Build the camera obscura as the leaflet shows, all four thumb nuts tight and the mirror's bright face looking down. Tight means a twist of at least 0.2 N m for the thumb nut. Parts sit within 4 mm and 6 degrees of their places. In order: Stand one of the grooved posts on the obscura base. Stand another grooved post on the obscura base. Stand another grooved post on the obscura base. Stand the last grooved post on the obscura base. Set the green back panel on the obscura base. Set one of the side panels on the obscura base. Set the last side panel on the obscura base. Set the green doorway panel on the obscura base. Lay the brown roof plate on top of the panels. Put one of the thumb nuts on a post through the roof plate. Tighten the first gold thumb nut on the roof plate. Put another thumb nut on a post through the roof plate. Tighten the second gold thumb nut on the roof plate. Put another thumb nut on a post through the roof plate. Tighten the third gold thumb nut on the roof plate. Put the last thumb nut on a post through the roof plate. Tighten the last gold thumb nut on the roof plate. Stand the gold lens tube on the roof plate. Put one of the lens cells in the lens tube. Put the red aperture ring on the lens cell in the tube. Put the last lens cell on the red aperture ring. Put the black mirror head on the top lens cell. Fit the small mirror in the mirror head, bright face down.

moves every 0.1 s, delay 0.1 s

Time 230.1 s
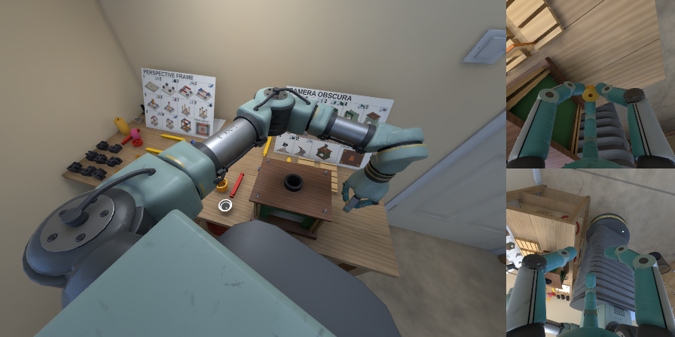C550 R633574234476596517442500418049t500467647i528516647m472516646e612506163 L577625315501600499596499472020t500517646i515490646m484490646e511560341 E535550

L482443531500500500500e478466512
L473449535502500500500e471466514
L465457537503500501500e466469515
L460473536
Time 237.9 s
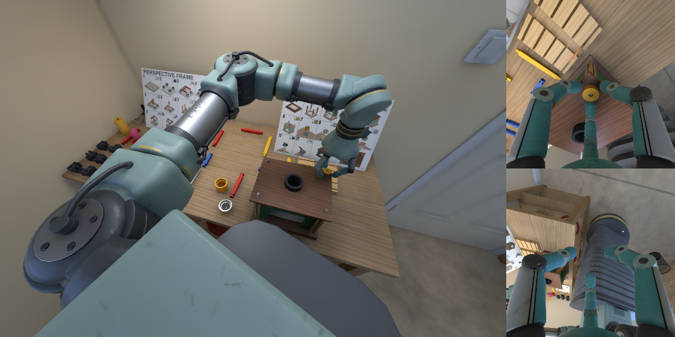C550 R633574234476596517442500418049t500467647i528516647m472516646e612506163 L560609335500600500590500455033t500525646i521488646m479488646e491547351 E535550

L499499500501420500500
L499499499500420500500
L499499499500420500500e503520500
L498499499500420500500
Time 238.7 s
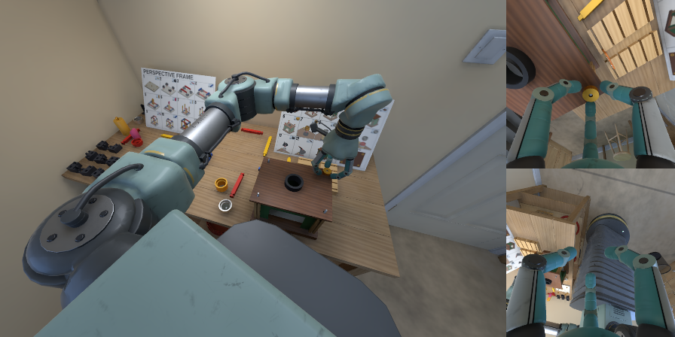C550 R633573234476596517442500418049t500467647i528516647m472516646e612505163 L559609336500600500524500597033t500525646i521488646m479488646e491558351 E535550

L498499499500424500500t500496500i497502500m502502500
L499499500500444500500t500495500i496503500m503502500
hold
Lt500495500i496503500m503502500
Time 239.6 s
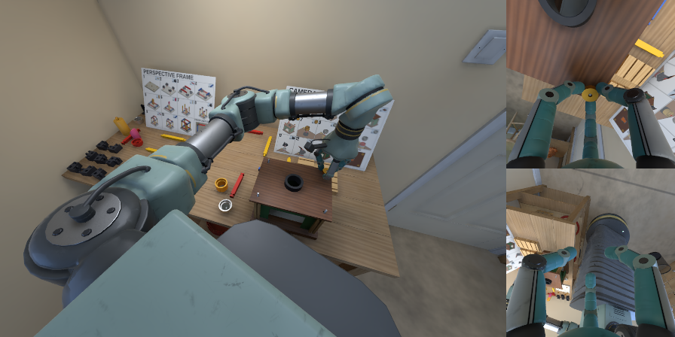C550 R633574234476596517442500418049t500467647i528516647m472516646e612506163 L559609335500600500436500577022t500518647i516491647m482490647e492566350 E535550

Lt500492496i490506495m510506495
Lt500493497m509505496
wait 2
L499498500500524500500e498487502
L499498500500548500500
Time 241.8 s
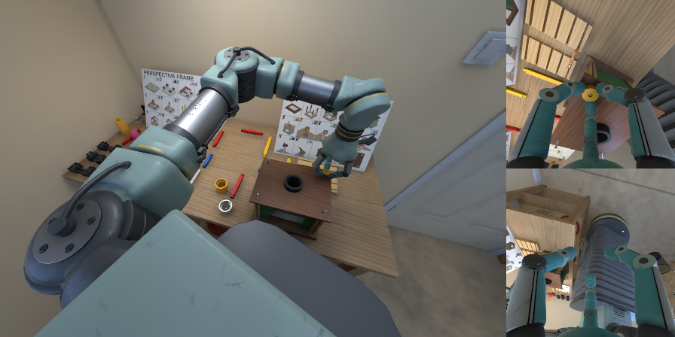C550 R633574234476596517442500418049t500467647i528516647m472516646e612506163 L560610335500600500558500418020t500517646i516492646m483491646e491543350 E535550

L499498500500578500500
L499498500500578500500
L498498500500578500500
L499498500500574500500t500494498i492506496m508504497
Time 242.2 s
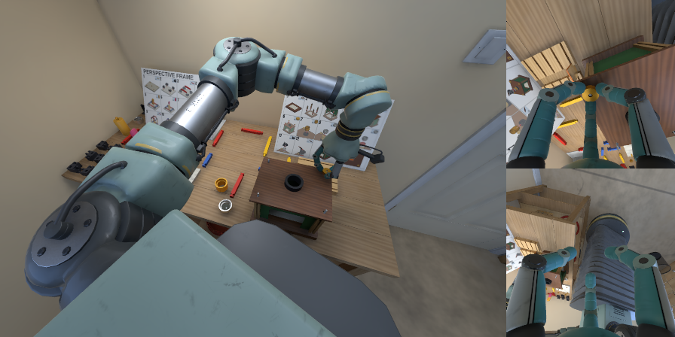C550 R633573234476596517442500418049t500467647i528516647m472516646e612505163 L560609335500600500475500403020t500517646i516492646m484491646e491539350 E535550

L499498500500554500500t500498499i497502499m503501499
L499498500500531500500t500501500i501500500m499500500
Lt500502500i502499500m498499500
L498499500t500503500i503498500m498498500
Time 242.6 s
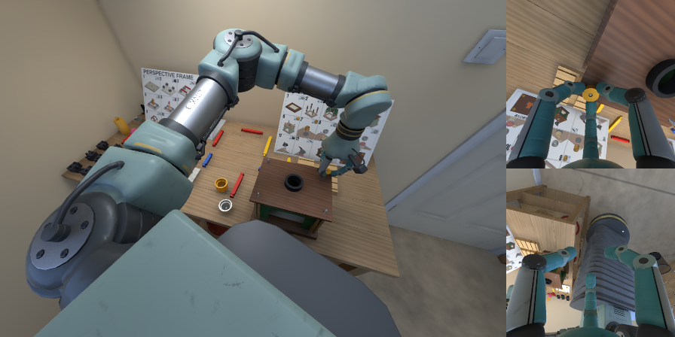C550 R633573234476596517442500418049t500467647i528516647m472516646e612506163 L560609335500600500420500440022t500519646i516491647m482491646e492536349 E535550

Lm498498500
Li502499500m499499500
Lt500502500i502499500m499499500
Lt500502500i502499500
Lt500502500i502499500m499499500
L499499500500496500500i501499500
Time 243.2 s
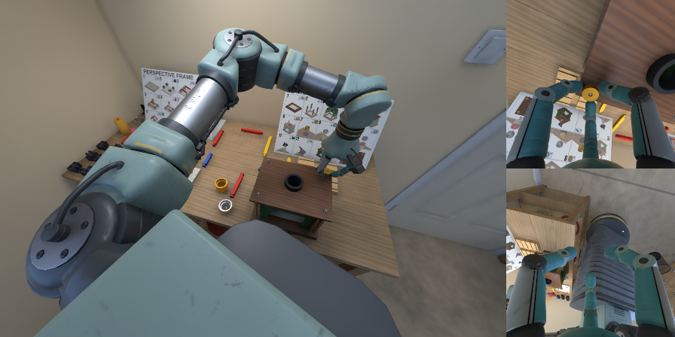C550 R633574234476596517442500418049t500467647i528516647m472516646e612506163 L560609335500600500418500442030t500523646i520489647m480489646e492536349 E535550

L499499500500476500500t500501500
L499498499500454500500
L498498499500436499500
L498498499500428499500e500513503
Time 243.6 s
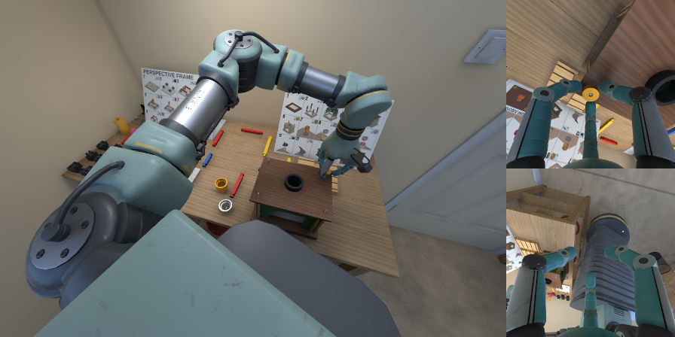C550 R633574234476596517442500418049t500467647i528516647m472516646e612506163 L560609335500600500438500421032t500524646i521488647m479488646e492536349 E535550

L498499499500426499500
L498499500500425500500
L499499500500425500500
L499499499500425500500
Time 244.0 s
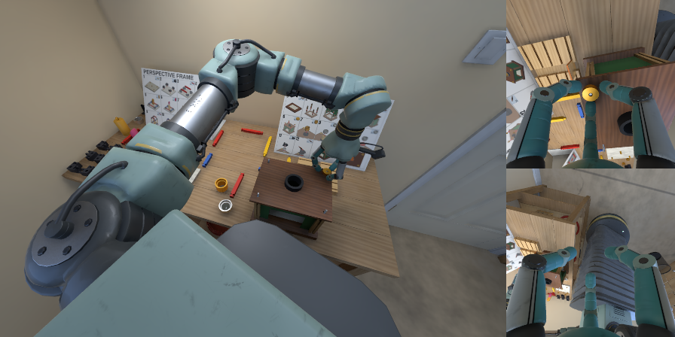C550 R633574234476596517442500418049t500467647i528516647m472516646e612506163 L560609335500600500516500401032t500524646i521488647m479488646e491540350 E535550

L499499499500425500500
L498499499500425500500
L498499500500425500500e500517502
L498498500500425499500
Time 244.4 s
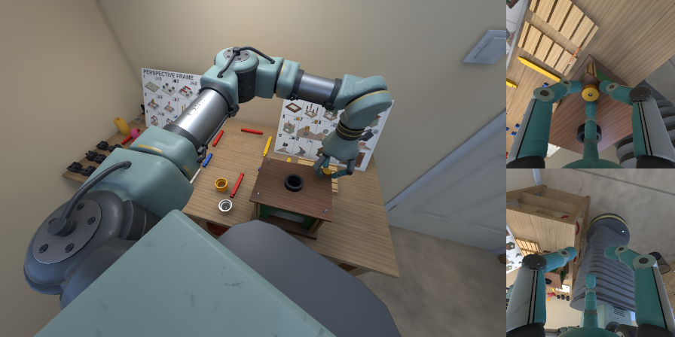C550 R633574234476596517442500418049t500467647i528516647m472516646e612506163 L560609335500600500578500437032t500524646i521488647m479488646e491544351 E535550

L498499500500425500500
L498499500500425500500
L499499499500425500500
L499499499500425500500
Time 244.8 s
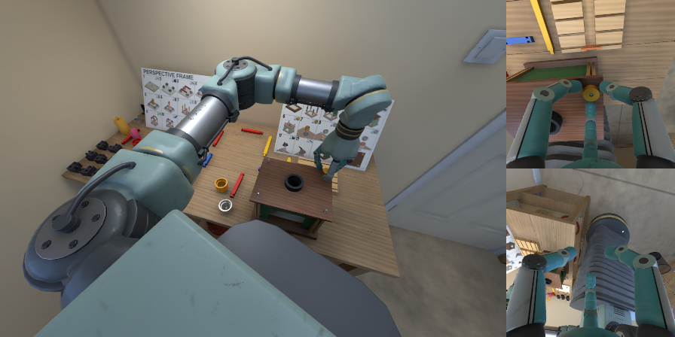C550 R633573234476596517442500418049t500467647i528516647m472516646e612506163 L560609335500600500597500526032t500524646i521488647m479488646e491549351 E535550

L499499499500425500500
L498499500500425500500e503520500
L498499500500425500500
L498499500500425500500
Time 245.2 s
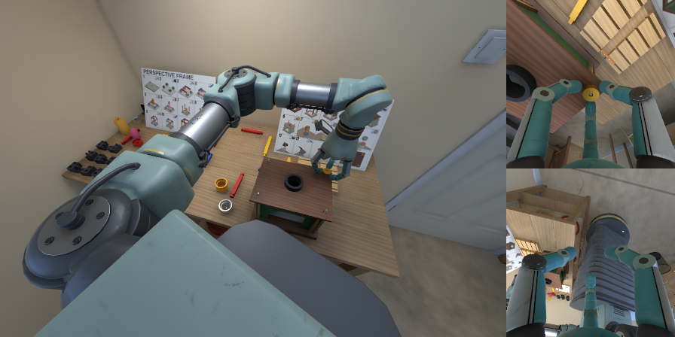C550 R633573234476596517442500418049t500467647i528516647m472516646e612505163 L560609335500600500545500589032t500524646i521488647m479488646e491554352 E535550

L499499499500425500500
L499499499500425500500
L499499499500425500500
L499499500500429500500t500497500i496502500m503502500
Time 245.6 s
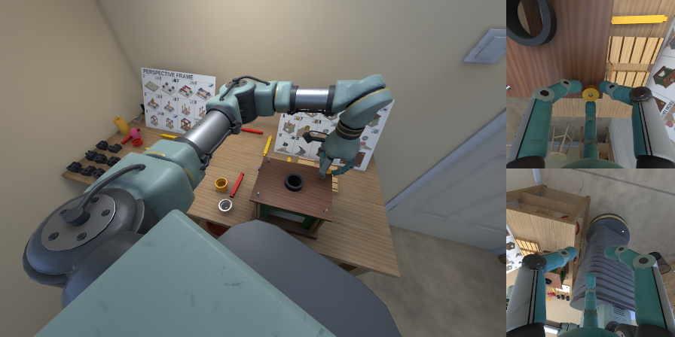C550 R633573234476596517442500418049t500467647i528516647m472516646e612505163 L560608335500600500464500593032t500524646i521488647m479488646e491560351 E535550

L499499500500448500500t500496500
L498499500500471500500t500496500i496502500m503502500e501504499
Lt500496500i495503500m503502500
L498499499t500496500m503502500
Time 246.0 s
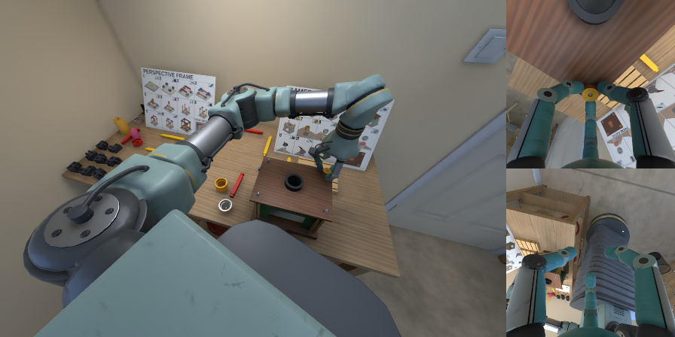C550 R633573234476596517442500418049t500467647i528516647m472516646e612505163 L560609335500600500420500560025t500520646i517490647m482490646e492564351 E535550

Lt500496500i499500499m504502500
Lt500498499i496502498m503502499
Lt500495497i491505495m508504496
Lt500494496i490506495
Lt500494497
hold
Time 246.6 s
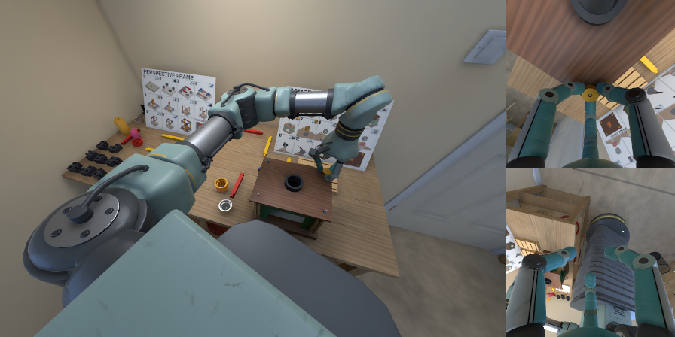C550 R633574234476596517442500418049t500467647i528516647m472516646e612506163 L560609335500600500420500560021t500518646i516491646m484491646e492564351 E535550

hold
L499499500500525500500i492505496
L499499500500549500500
L499498500500570500500
L498498500500577500500
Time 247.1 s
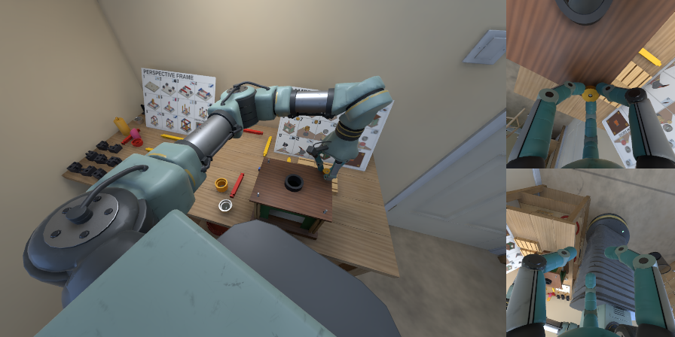C550 R633574234476596517442500418049t500467647i528516647m472516646e612506163 L560609335500600500433500575020t500518646i515491646m484491646e492562351 E535550

L498498500500580500500t500494498i491506496m509504496
L498499500500580500500t500493497i490507495m511504495
L498499500500580500500t500492496i488508494m512505494
L499499500500580499500
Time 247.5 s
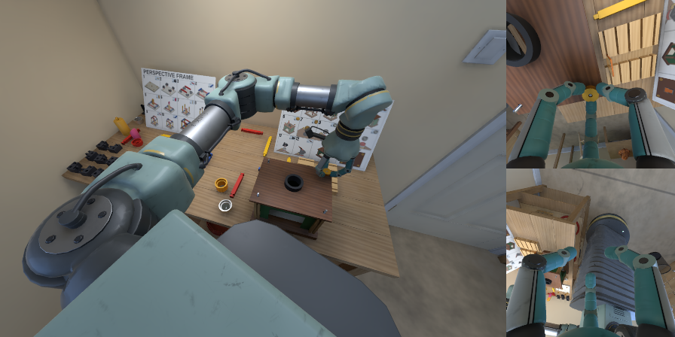C550 R633574234476596517442500418049t500467647i528516647m472516646e612506163 L560609335500600500503500600020t500518646i515491646m484492646e491555351 E535550

L498498500500580499500i489507494e501485499
L498498500500581500500
L498498500500581500500
L498498500500581500500
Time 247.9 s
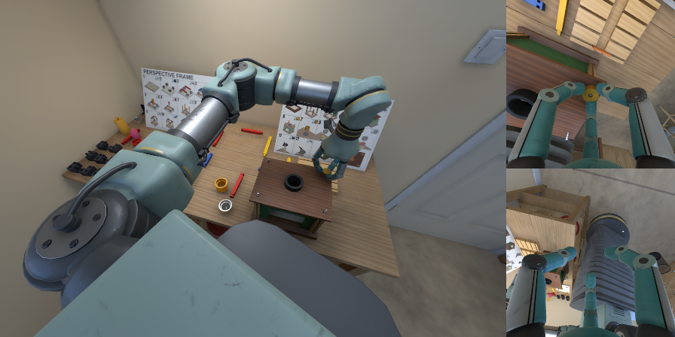C550 R633573234476596517442500418049t500467647i528516647m472516646e612505163 L560609335500600500586500551020t500518646i515491646m484492646e491549351 E535550

L499498500500580500500
L498498500500580500500
L498498500500580500500
L498498500500580499500
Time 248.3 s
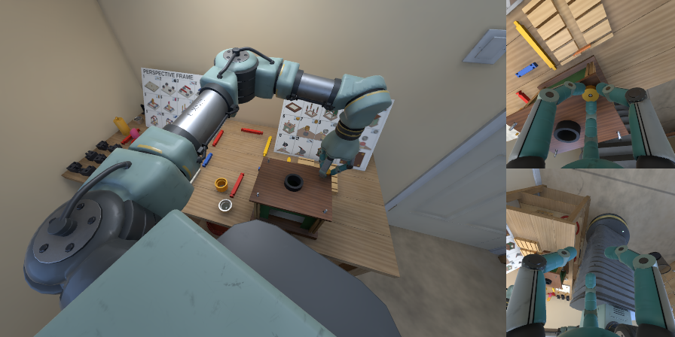C550 R633573234476596517442500418049t500467647i528516647m472516646e612505163 L560609336500600500597500475020t500518645i515491646m484492646e491543351 E535550

L498498499500580500500e502491498
L498498499500580500500t500492497i489508494m512503494
L499498499500581500500
L499498500500581500500
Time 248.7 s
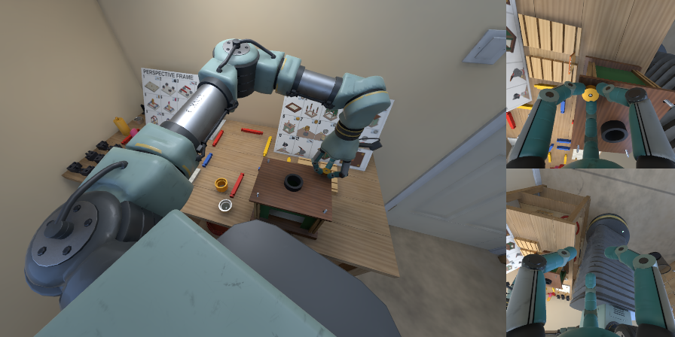C550 R633574234476596517442500418049t500467647i528516647m472516646e612506163 L559609335500600500531500405020t500518646i515491646m484492646e491540350 E535550

L499498500500581500500
L499498500500576500500t500494497i492506496m509503496
L499498499500555500500t500498499i497502499m503501499
L499498500500531500500t500501500i501500500m499500500
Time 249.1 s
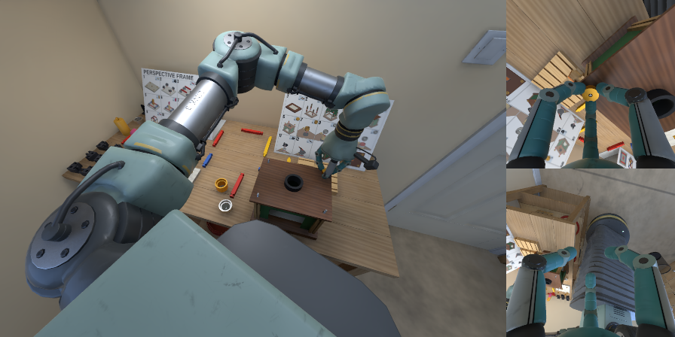C550 R633574234476596517442500418049t500467647i528516647m472516646e612506163 L560610335500600500454500411020t500518646i515492646m484491645e491536349 E535550

Lt500502500i502499500m498499500
L498499500t500503500i503499500m498498500
Lt500503500i502499500m498498500
hold
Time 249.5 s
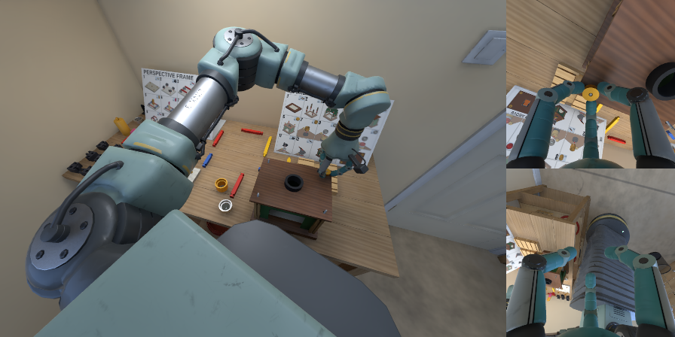C550 R633574234476596517442500418049t500467647i528516647m472516646e612506163 L560609336500600500425500434025t500521646i518490647m482491646e492535349 E535550

Li503498500m498499500
L498499499500496500500
L499499499500475500500t500501501m499499501
L499499499500451500500i501499500m499499501
L499499499500432500500t500501500
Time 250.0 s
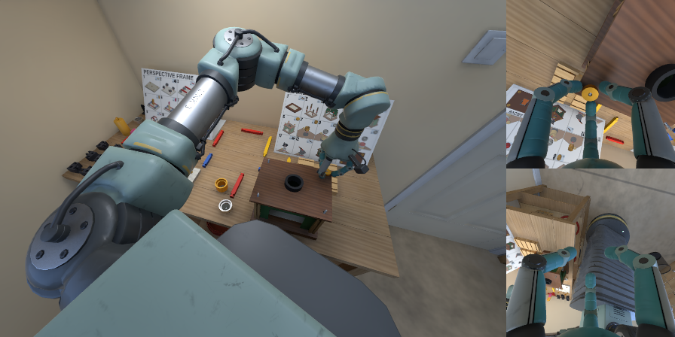C550 R633574234476596517442500418049t500467647i528516647m472516646e612506163 L560609335500600500429500430031t500523646i521489647m480489646e492536349 E535550

L498498500500424499500e499513503
L498498500500421499500
L498498499500421499500
L498499499500420500500
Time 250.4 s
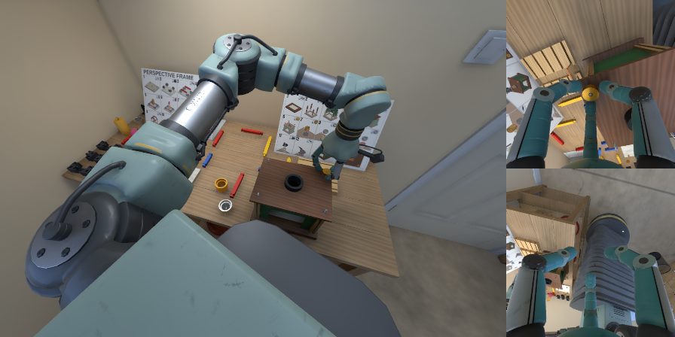C550 R633574234476596517442500418049t500467647i528516647m472516646e612506163 L560609335500600500488500401032t500524646i521488647m479488647e491539350 E535550

L498499499500421500500
L498499500500420500500
L499498500500420500500
L499498500500420500500e501517502
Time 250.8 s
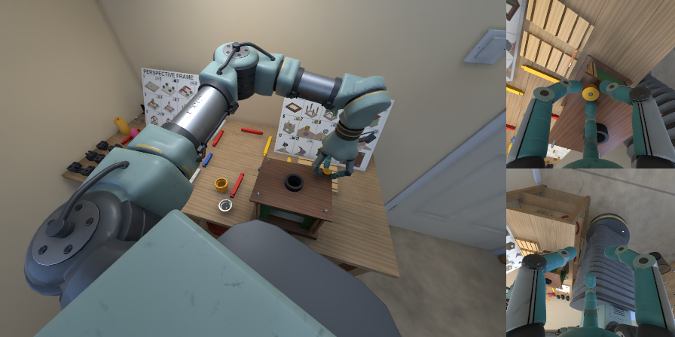C550 R633573234476596517442500418049t500467647i528516647m472516646e612505163 L559609335500600500577500436033t500524646i521488647m479488647e491542350 E535550

L498499500500420500500
L498499500500421500500
L498499500500421500500
L499499499500421500500
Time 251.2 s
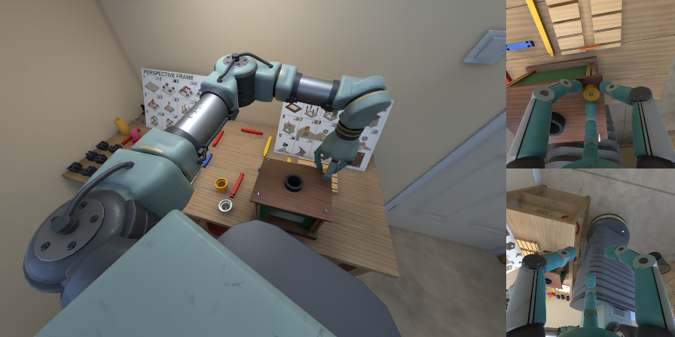C550 R633574234476596517442500418049t500467647i528516647m472516646e612506163 L559609335500600500598500520033t500524646i521488647m479488647e491547351 E535550

L499499499500420500500
L499499499500420500500
L498499499500420500500e503521500
L498499500500420500500
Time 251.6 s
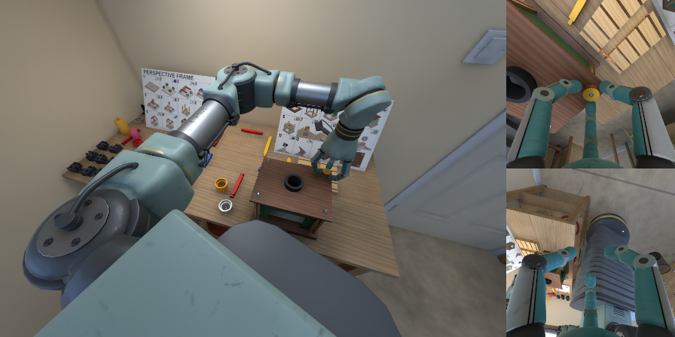C550 R633574234476596517442500418049t500467647i528516647m472516646e612506163 L559609335500600500556500583033t500524646i521488647m479488647e491552352 E535550

L499499500500420500500
L499499500500421500500
L499499500500421500500
L498499500500421500500
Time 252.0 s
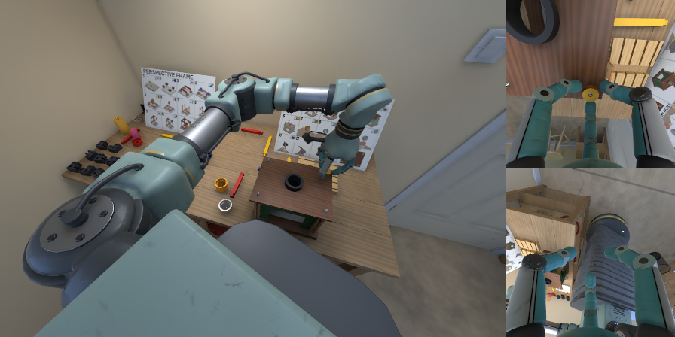C550 R633573234476596517442500418049t500467647i528516647m472516646e612505163 L560608335500600500460500592033t500524646i521488647m479488647e491558351 E535550

L499499500500424500500t500496500i496502500m504502500e505522496
L499499500500445500500i495502500m505503500
L499499499500469500500t500496500i495502500
Lt500496500i495503500m505502500
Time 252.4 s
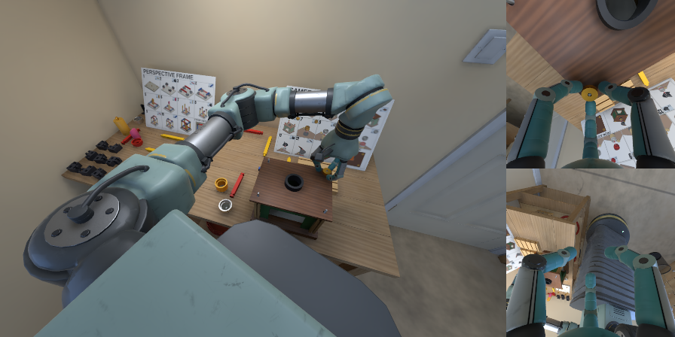C550 R633573234476596517442500418049t500467647i528516647m472516646e612505163 L559609336500600500408500539029t500522646i520489647m481489647e492565351 E535550

Lt500496501m501500500
Lt500498499i496502498m505503498
Lt500496497i492505495m509505495
Lt500495497i491505495m510506495
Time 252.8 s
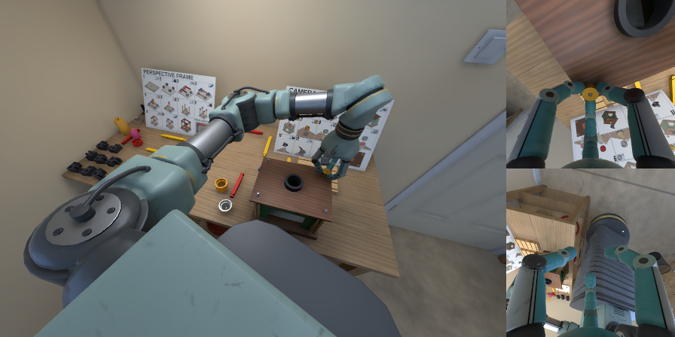C550 R633574234476596517442500418049t500467647i528516647m472516646e612506163 L560609335500600500403500523022t500519647i516490647m483490647e492566350 E535550

hold
Lt500495498i492504496
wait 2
L498498500500525500500e498487502
L498498500500550500500
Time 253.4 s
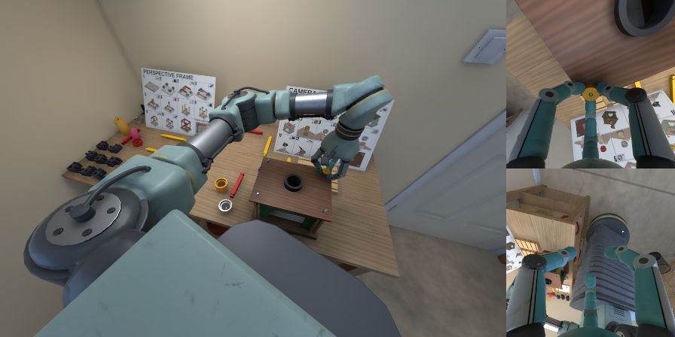C550 R633574234476596517442500418049t500467647i528516647m472516646e612506163 L560609335500600500403500523021t500519646i516491646m484491647e492566350 E535550

L498498500500571500500
L499499499500577500500
L499499499500579500500t500493497i492507496m511505495
L499498500500580500500t500492496i491507495m512505494
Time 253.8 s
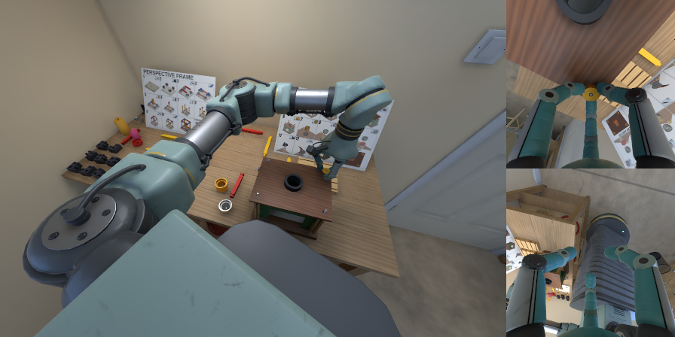C550 R633574234476596517442500418049t500467647i528516647m472516646e612506163 L559609335500600500435500576020t500519646i515490646m484492647e491559351 E535550

L498498500500580500500i490508494m513505493
L498498500500580500500
L498498500500580500500m512506494
L498498500500580499500
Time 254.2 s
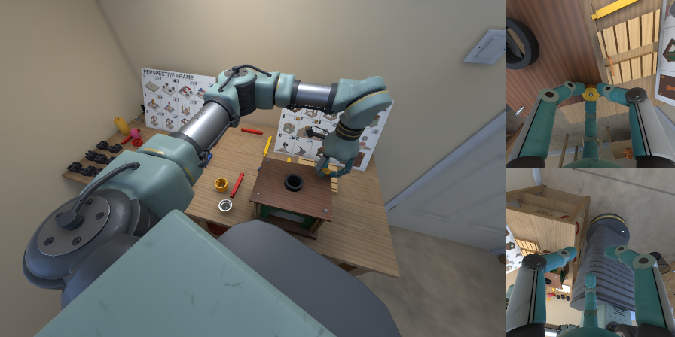C550 R633574234476596517442500418049t500467647i528516647m472516646e612506163 L560609335500600500518500598020t500518646i515491646m485492646e491552351 E535550

L498498500500581499500
L498498500500581500500e502486498
L499498500500581500500
L499498499500580500500
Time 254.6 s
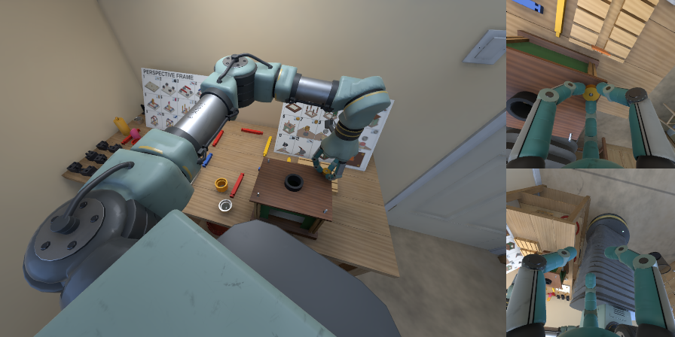C550 R633574234476596517442500418049t500467647i528516647m472516646e612506163 L559609335500600500588500547020t500519646i515491646m485492646e490547351 E535550

L499498499500580500500
L499498499500580500500
L499498499500580500500
L499499500500580500500
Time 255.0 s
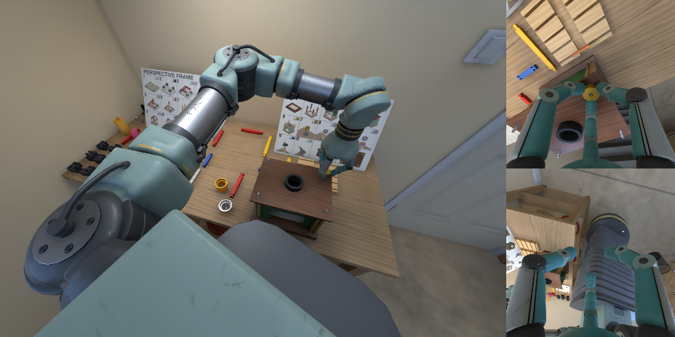C550 R633574234476596517442500418049t500467647i528516647m472516646e612506163 L559609335500600500592500461020t500519646i515491646m485492646e491542350 E535550

L499499500500580500500
L498499499500581500500
L498498499500581500500
L498498499500581500500
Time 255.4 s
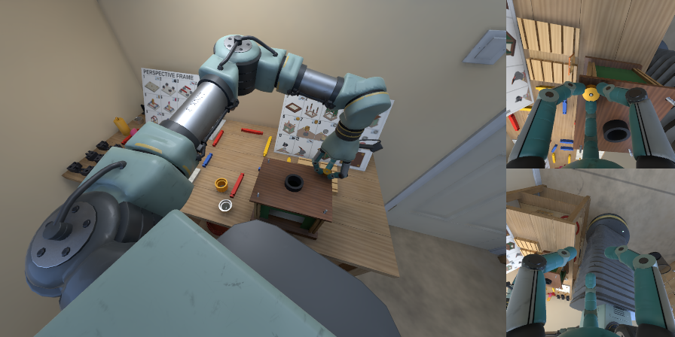C550 R633574234476596517442500418049t500467647i528516647m472516646e612506163 L560609335500600500527500404020t500519646i515491646m485492646e492538349 E535550

L498498500500580500500e502495498
L499498500500576500500t500494497i493506496m509504496
L498498500500555500500t500498499i498502499m503501499
L498498500500531500500t500501500i501500500m499500500
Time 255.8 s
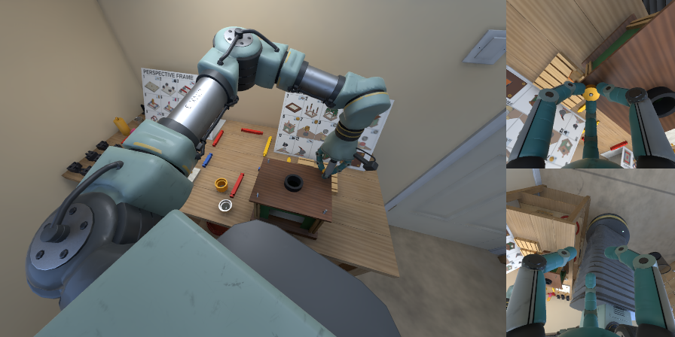C550 R633574234476596517442500418049t500467647i528516647m472516646e612506163 L560609335500600500442500419020t500519646i515491646m485492646e492535349 E535550

Lt500502500i502499500m498499500
Lt500503500i503499500m497498500
Lt500503500i502499500
Lt500501500
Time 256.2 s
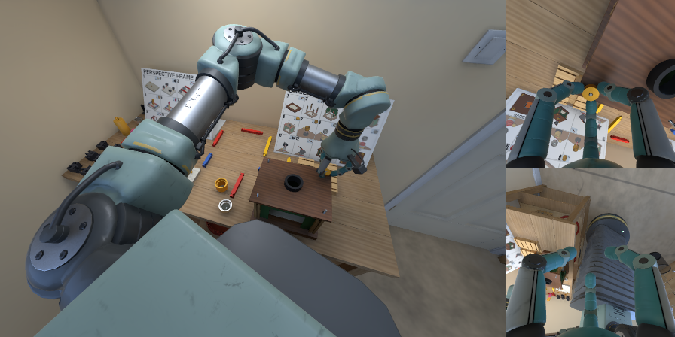C550 R633574234476596517442500418049t500467647i528516647m472516646e612506163 L560609335500600500422500437025t500521646i517490646m482491646e492534349 E535550

hold
L499499499500496500500t500501500i502499500m498499500
L499499499500477500500
L499499499500455500500t500502501i502499500m499499500
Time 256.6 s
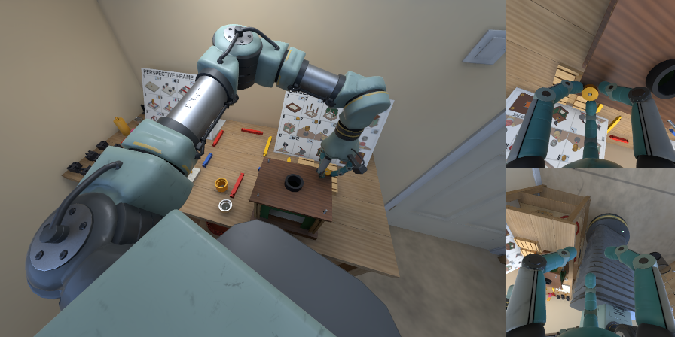C550 R633574234476596517442500418049t500467647i528516647m472516646e612506163 L560609335500600500424500436029t500523646i519489646m480489647e492534349 E535550

L498499500500437500500m499499500
L498499500500429499500
L498499500500426499500
L499499499500425499500
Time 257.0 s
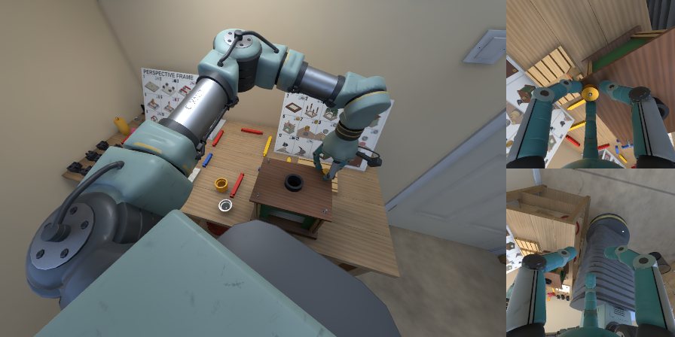C550 R633574234476596517442500418049t500467647i528516647m472516646e612506163 L559609335500600500480500402032t500525647i521488646m479488647e492536349 E535550

L499498499500425500500
L499499499500425500500
L499499500500425500500
L498499500500425499500e500516503
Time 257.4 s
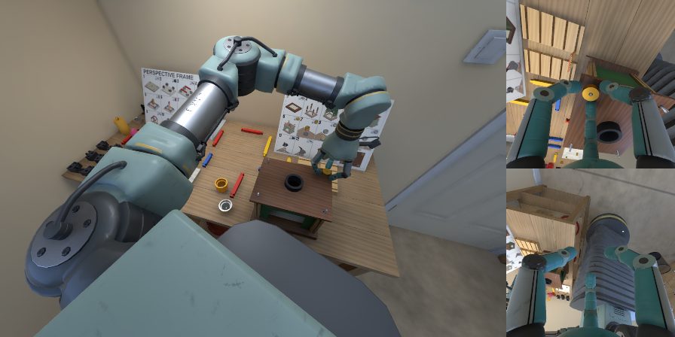C550 R633574234476596517442500418049t500467647i528516647m472516646e612506163 L560609335500600500559500419033t500525647i521488646m479488647e491539350 E535550

L498499500500425499500
L498499499500426499500
L499498499500426500500
L499499500500426500500
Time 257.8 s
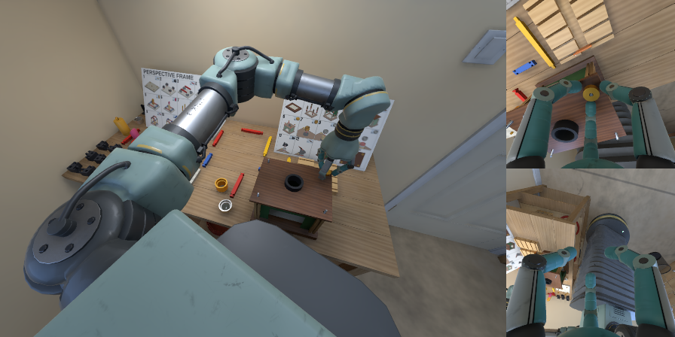C550 R633574234476596517442500418049t500467647i528516647m472516646e612506163 L560609335501600500599500489033t500525647i521488646m479488647e491543351 E535550

L499499500500425500500
L499499500500425500500
L498499500500425500500
L498499500500425500500
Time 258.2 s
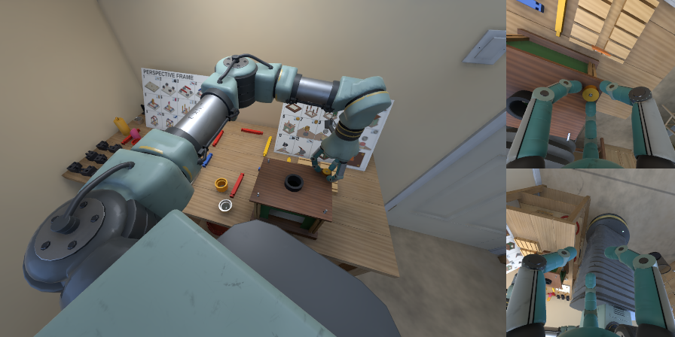C550 R633574234476596517442500418049t500467647i528516647m472516646e612506163 L560609335500600500575500566033t500525647i521488646m479488647e491547351 E535550

L498499500500425500500e503519500
L499499500500425500500
L499499500500426500500
L499498499500426499500
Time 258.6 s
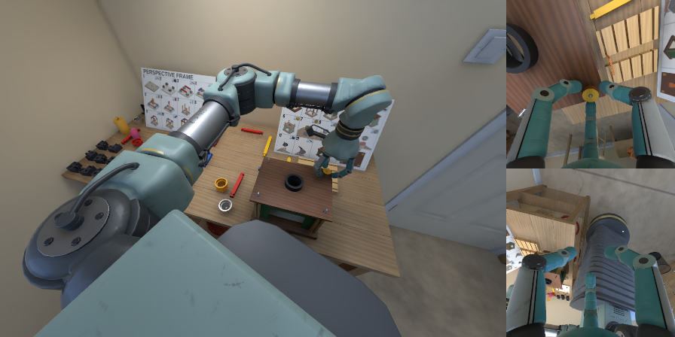C550 R633573234476596517442500418049t500467647i528516647m472516646e612505163 L560609336500600500501500600033t500525647i521488646m479488647e491552351 E535550

L499498499500426499500
L498499499500425500500
L498499500500425500500
L499499500500429500500t500495500i497502500m504502500e504520497
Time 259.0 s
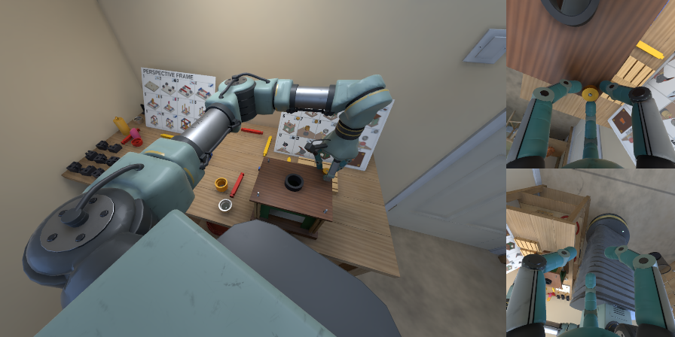C550 R633573234476596517442500418049t500467647i528516647m472516646e612505163 L560609335500600500427500568033t500525647i521488646m479488647e491558351 E535550

L499499499500449500500i496502500
L499499499500471500500t500495500i496502500m504502500
Lt500495500i496503500m505502500
Lt500499500i499501500m501501500
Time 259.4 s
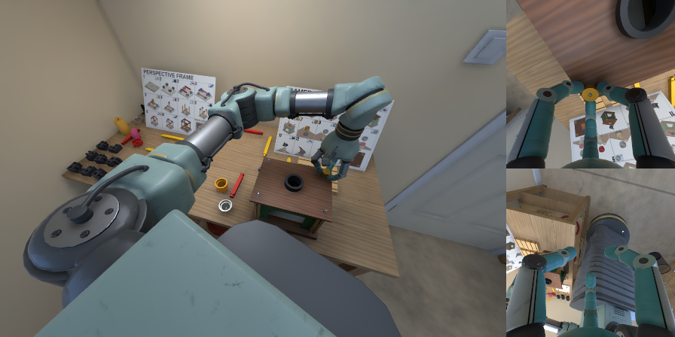C550 R633574234476596517442500418049t500467647i528516647m472516646e612506163 L560609335500600500402500521025t500520647i518490647m482490647e492564351 E535550

Lt500496498i495503497m505503497
Lt500494496i491505495m508505495
hold
Lt500494497
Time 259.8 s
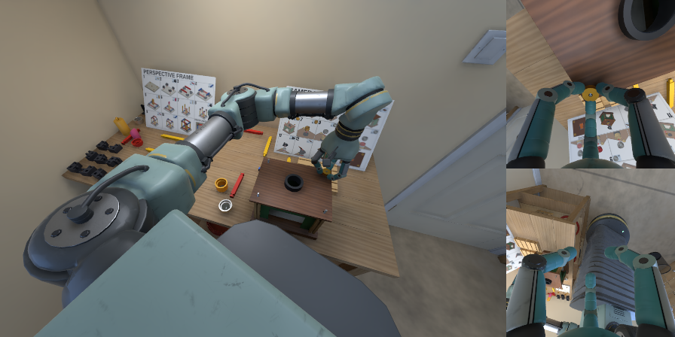C550 R633574234476596517442500418049t500467647i528516647m472516646e612506163 L560609335500600500402500518021t500518646i517491646m484491646e492564351 E535550

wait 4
L498497500
hold
hold
L499498499500525500500
L499498499500550500500
L499498500500571500500
